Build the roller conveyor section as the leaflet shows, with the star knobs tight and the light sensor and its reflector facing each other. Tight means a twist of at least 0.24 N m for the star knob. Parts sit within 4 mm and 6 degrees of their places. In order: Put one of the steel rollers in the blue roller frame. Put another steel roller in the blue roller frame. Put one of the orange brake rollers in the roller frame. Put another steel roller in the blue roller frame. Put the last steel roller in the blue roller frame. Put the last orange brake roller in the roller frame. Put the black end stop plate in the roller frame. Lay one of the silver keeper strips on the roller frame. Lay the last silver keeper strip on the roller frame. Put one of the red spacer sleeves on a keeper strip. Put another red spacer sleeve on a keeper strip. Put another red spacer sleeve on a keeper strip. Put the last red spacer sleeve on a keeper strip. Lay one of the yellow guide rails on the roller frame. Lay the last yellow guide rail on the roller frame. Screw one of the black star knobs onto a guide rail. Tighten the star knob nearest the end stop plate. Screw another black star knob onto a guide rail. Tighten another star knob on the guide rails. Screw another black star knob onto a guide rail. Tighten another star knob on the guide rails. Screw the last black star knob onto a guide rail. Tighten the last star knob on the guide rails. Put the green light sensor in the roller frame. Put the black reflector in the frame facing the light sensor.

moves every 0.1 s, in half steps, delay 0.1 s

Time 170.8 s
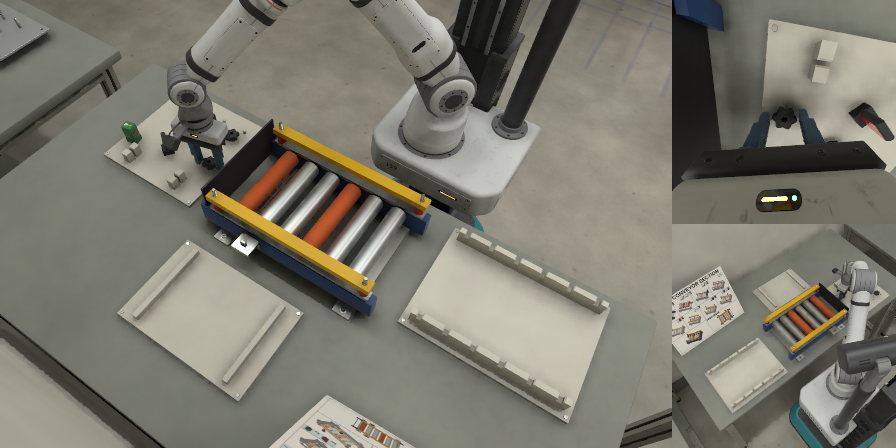C557 R432722434500600499406500533033e504604450

hold
hold
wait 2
R500490500
R502476501500498500500
R506456502500492500500
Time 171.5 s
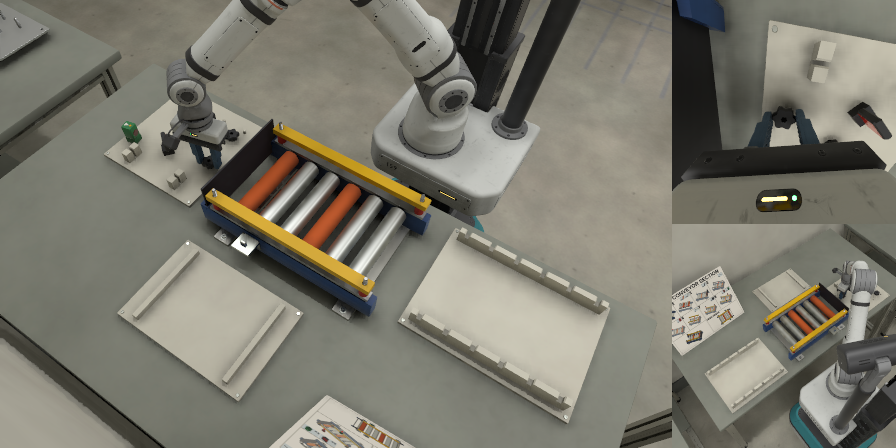C557 R432719434500600499405500533033e505604450

R514442502500484500500
R530436506500464500500
R546434507500446500500
R556434508501434498500
R560434509501428498500
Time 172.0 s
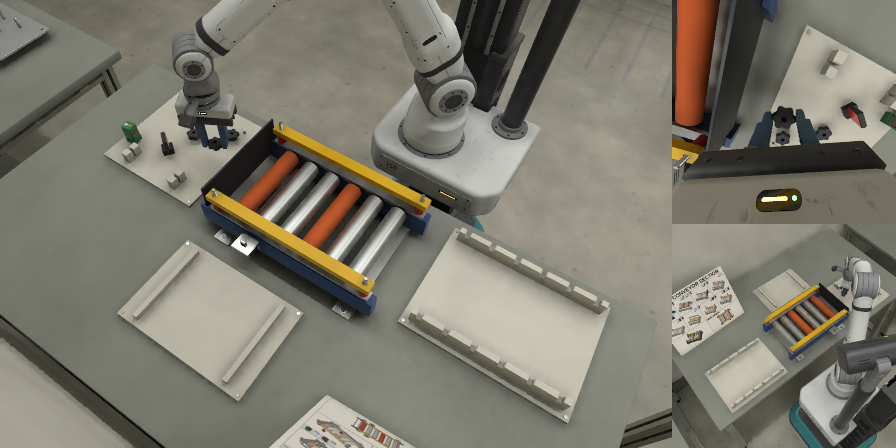C557 R441703435500600499400500496033e519595453

R561434512500426500500
R561436512500426500500
R562444510501426498500
R560458509501426498500
R559478511500426500500
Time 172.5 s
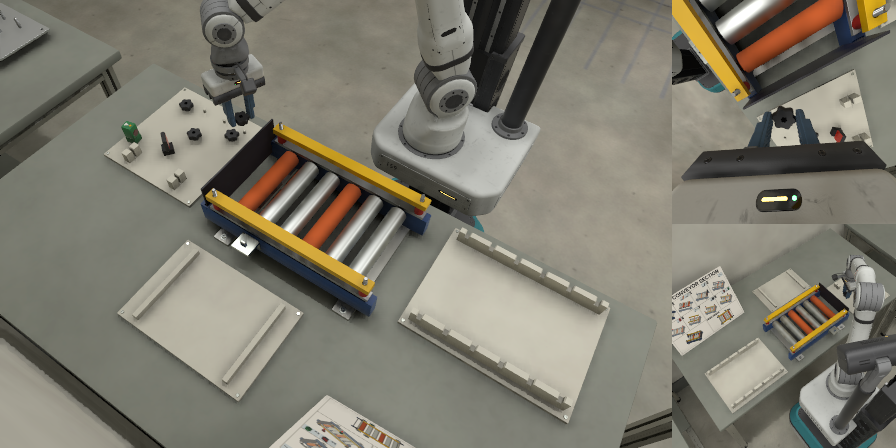C557 R457687438501600500426500433033e538587457

R559498511500426500500
R556508508501428498500
R552508509501434498500
R542508507500448500500
R532508506498462499500
